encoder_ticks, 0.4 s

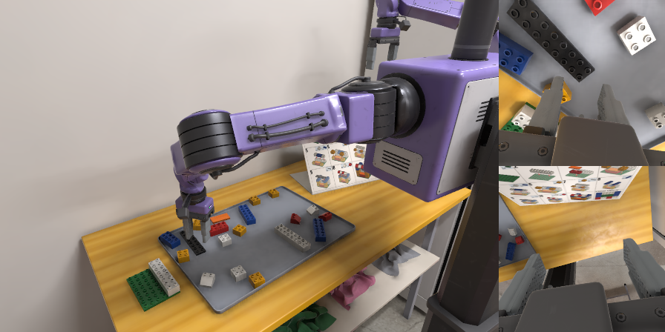R joints 127 53 75 93 65 132 172, 495 -278 474, 0 0 -100, 0 -100 0, 94. L joints 81 85 66 98 -78 -68 -13, 400 487 68, 0 1 -100, -74 -68 0, 43. Torso joints 842. Base. Camera -330 700 640, 80 -42 -43, -47 -88 -2
3494,2656,2905,3108,2783,3544,4002,94,2974,3012,2798,3165,1162,1274,1899,43,842,0,0,2048

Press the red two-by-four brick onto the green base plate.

3492,2658,2905,3110,2783,3542,4004,94,2930,2884,2855,3132,1156,1251,1589,43,844,0,0,2048
